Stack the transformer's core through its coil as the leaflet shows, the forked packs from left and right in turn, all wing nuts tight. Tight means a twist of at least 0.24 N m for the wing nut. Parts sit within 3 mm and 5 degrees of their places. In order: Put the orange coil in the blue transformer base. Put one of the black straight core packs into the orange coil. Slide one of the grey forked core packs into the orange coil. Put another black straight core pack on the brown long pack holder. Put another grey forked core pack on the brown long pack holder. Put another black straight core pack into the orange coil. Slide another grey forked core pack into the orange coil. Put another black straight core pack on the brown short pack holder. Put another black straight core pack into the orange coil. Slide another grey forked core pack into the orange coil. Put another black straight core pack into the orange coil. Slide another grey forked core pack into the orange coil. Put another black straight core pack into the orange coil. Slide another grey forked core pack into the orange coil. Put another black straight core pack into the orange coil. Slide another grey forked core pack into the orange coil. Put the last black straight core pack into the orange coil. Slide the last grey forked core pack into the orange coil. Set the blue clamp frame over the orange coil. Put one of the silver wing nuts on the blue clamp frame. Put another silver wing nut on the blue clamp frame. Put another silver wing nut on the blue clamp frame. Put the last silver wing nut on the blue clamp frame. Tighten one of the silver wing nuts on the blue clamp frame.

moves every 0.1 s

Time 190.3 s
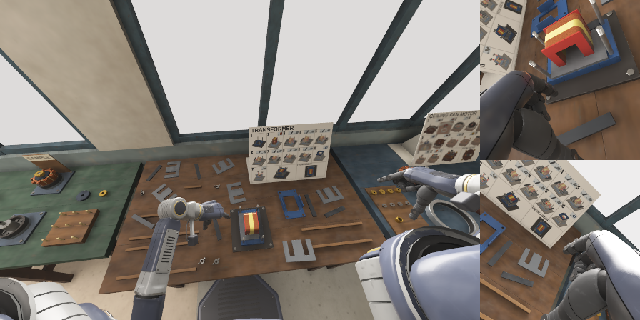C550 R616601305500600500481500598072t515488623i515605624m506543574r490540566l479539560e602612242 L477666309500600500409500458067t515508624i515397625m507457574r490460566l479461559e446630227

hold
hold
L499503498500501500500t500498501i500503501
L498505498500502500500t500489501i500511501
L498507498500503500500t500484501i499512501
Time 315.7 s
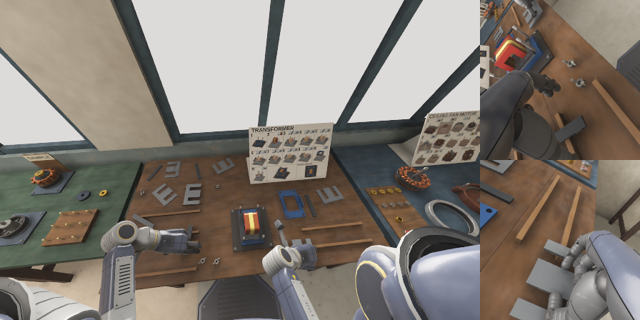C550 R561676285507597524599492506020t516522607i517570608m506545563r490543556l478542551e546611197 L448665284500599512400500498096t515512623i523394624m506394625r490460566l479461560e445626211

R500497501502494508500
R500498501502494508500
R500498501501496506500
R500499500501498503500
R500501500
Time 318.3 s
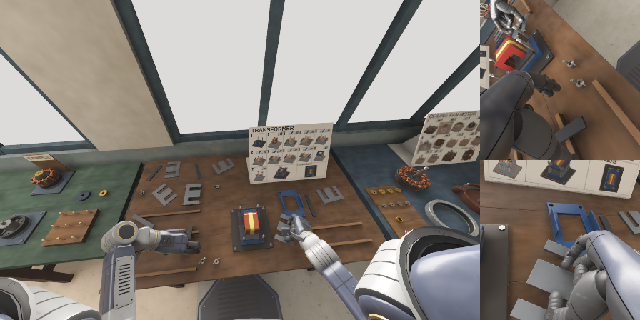C550 R551672305469594511537501593020t516522607i517570608m506545563r490543556l478542551e587606203 L448665284500599512400500498096t515512623i523394624m506394625r490460566l479461560e445626211

R488501508501484500500
R488502507501484500500
R488502507500483500500
R489501507500483500500e532493535
R489501508500484500500e530491537
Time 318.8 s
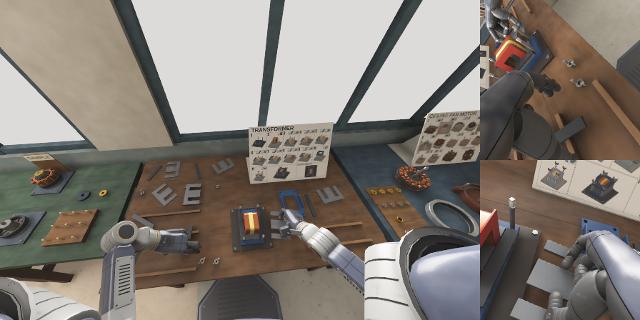C550 R544672309467594501506501600020t516522607i517570608m506545562r490543556l478542551e603604218 L448665284500599512400500499096t515512623i523394624m506394625r490460566l479461560e445626211

R488501508500485500500e525490537
R487500506501488500500
R487500502501492500500
R488500500500496500500
R491500499
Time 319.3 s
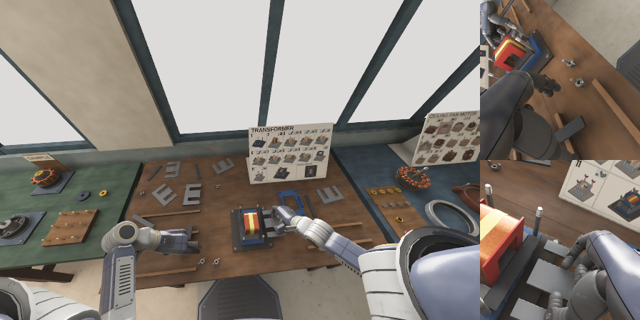C550 R538672311467594495489501599020t516522607i517570608m506545562r490543556l478542551e610602232 L448666283500599512400500498096t515512623i523394624m506394625r490460566l479461560e445626211

R495499499
hold
hold
hold
hold
hold
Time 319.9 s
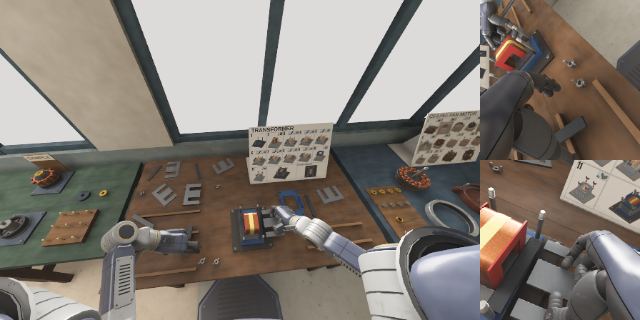C550 R537671311467594495489501599020t516522607i517570608m506545562r490543556l478542551e609603232 L448665284500599512400500498096t515512623i523394624m506394625r490460566l479461560e445626211

R498502498
R497502498501500500500
R495502498501500501500
R494502498
R494500498500501501500
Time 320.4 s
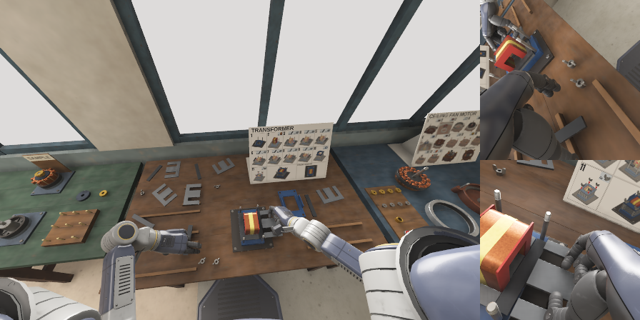C550 R535671310466594496489500599020t516522607i517570608m506545562r490543556l478542551e608604231 L448665284500599512400500499096t515512623i523394624m506394625r490460566l479461560e445626211

R495502498
R495502498
R494502498
R494502499
R495502499
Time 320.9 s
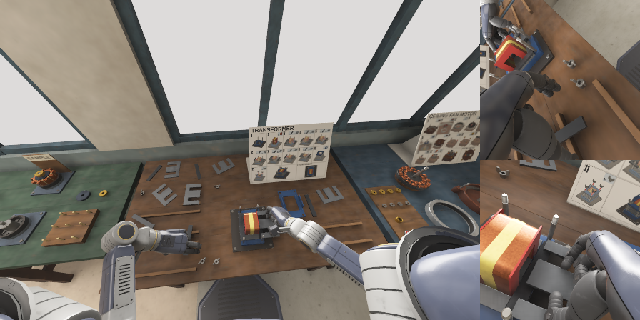C550 R532672310465594496490500600020t516522607i517570608m506545562r490543556l478542551e605606230 L448665284500599512400500498096t515512623i523394624m506394625r490460566l479461560e445626211

R495502498
R495502498
R494502499
R494502499
R494501498
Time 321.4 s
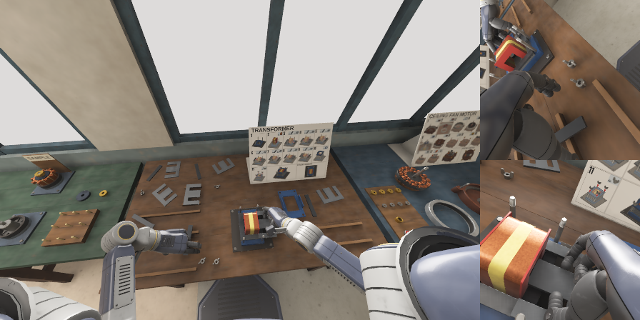C550 R529672310465594496490500600020t516522607i517570608m506545562r490543556l478542551e603609230 L448665284500599512400500498096t515512623i523394624m506394625r490460566l479461560e445626211

R494501498
R494502499
R494502499
R494502499
R495501498t501510496
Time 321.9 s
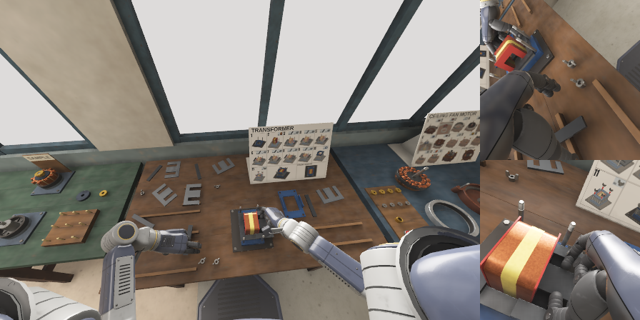C550 R526672310465594496490500600020t516522607i517570608m506545562r490543556l478542551e601611230 L448665284500599512400500498096t515512623i523394624m506394625r490460566l479461560e445626211

R495501498
R495501498
R495502499
R495502499
R497502498
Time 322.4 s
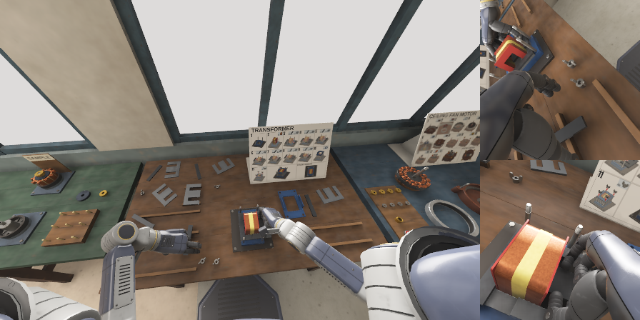C550 R523672309465594496490500600020t516523607i517570608m506545562r490543556l478542551e599612229 L448665284500599512400500498096t515512623i523394624m506394625r490460566l479461560e445626211

R498502498
hold
hold
hold
hold
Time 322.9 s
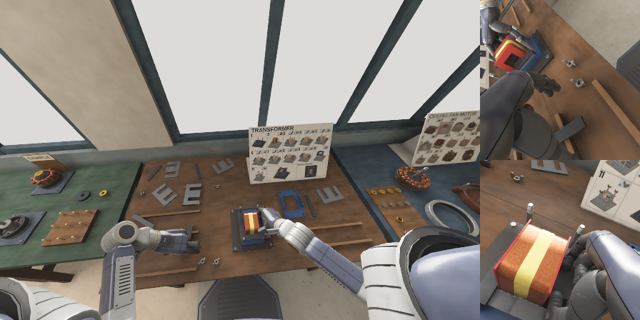C550 R523672309465594496490500600020t517523607i517570609m506545562r490543556l478542551e598613229 L448665284500599512400500499096t515512623i523394624m506394625r490460566l479461560e445626211

R500502499
R500503499
R500504499
R500504499
R500504499
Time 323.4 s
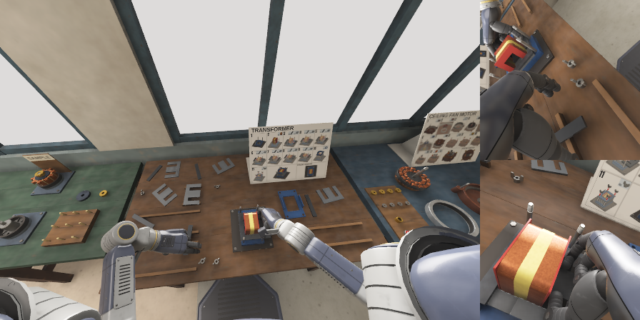C550 R523672309465594496490500600020t517523607i517570608m506545562r490543556l478542551e598613229 L448665284500599512400500498096t515512623i523394624m506394625r490460566l479461560e445626211

R500500499 L500501499
hold
hold
hold
hold
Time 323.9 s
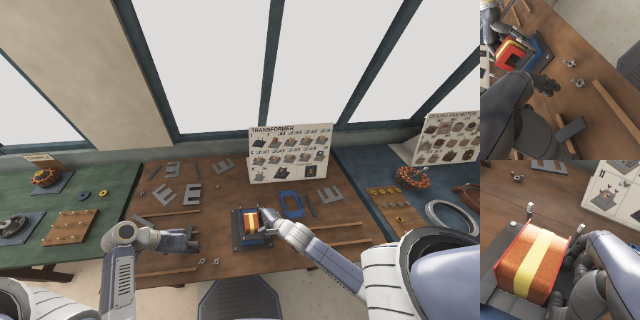C550 R523672309465594496490500600020t517523607i517571608m506545562r490543556l478542551e598613229 L448665284500599512400500498096t515512623i523394624m506394625r490460566l479461560e445626211

hold
Rt500505498i501495498
Rt500501500i500499500
R500502499t500498500i500501500
Rt500497500i500503500
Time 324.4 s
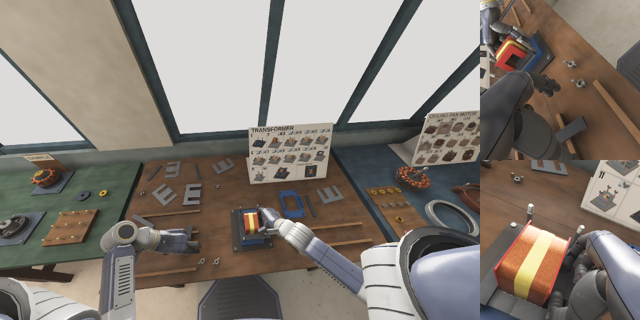C550 R523672309465594496490500600021t517522607i517571609m506545562r490543556l478542551e598613229 L448665284500599512400500498096t515512623i523394624m506394625r490460566l479461560e445626211

Rt500498500
Rm500499505r500499502l500499501
Ri500500499m500498507r500498506l501498505
Rm500499509r500499504l500498504
Rm500500506r500499503l501498504
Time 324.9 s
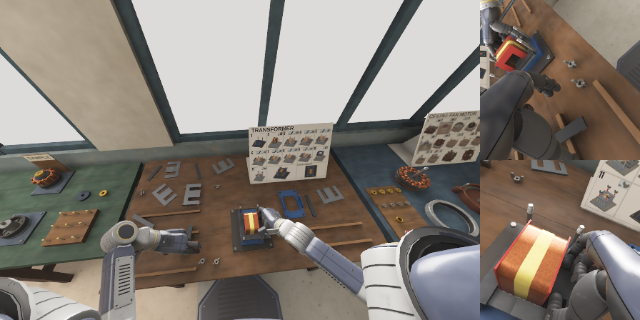C550 R523672309465594496490500600022t517521607i517573608m506543571r490541560l478540555e598613229 L448665284500599512400500498096t515512623i523394624m506394625r490460566l479461560e445626211

Rm500501504r500498504l501499504
Rm500500502l501500504
Rr500499503
Rm500500501r500500502
R500501500l500500501
R501497500r500501501
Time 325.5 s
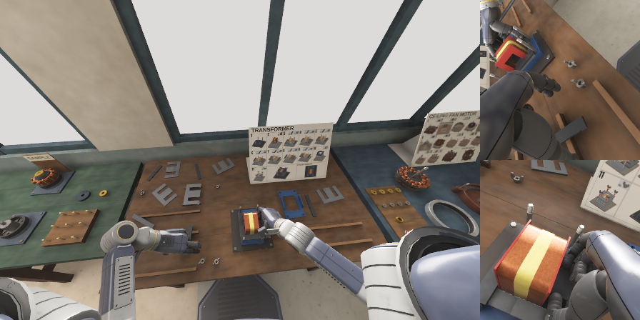C550 R523671309465594496490500600023t517521607i517573608m506543574r490539565l479539559e598613229 L448665284500599512400500498096t515512623i523394624m506394625r490460566l479461560e445626211

R504495500
R507496501500501500500
R511498502
R513500502501501500500
R513502501
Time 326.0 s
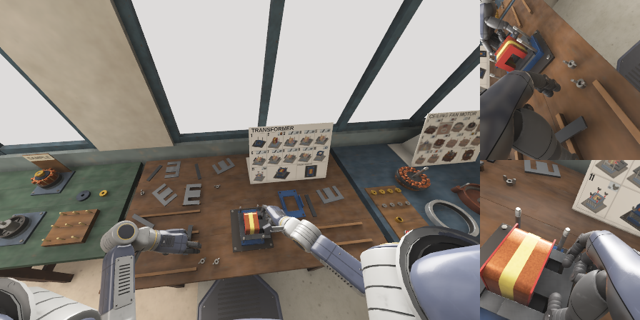C550 R527668310465594497491500600023t517521607i517573608m506544574r490540566l479539560e601610229 L448665284500599512400500498096t515512623i523394624m506394625r490460566l479461560e445626211

R514504501
R513505501
R512506501
R511507501
R509510500
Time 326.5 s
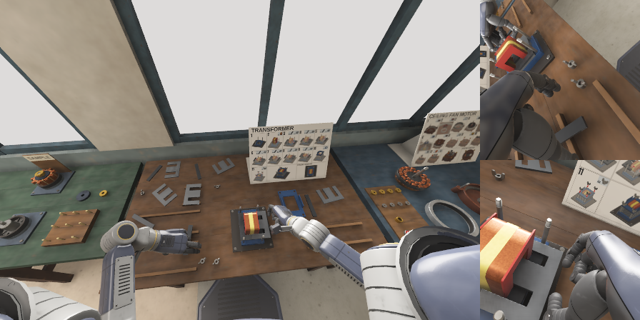C550 R534670311465594497492500600023t517521607i517573608m506544574r490540566l479539560e605606228 L448665284500599512400500498096t515512623i523394624m506394625r490460566l479461560e445626211

R505513500
R501514499
R499513499
R499510499
R499507500
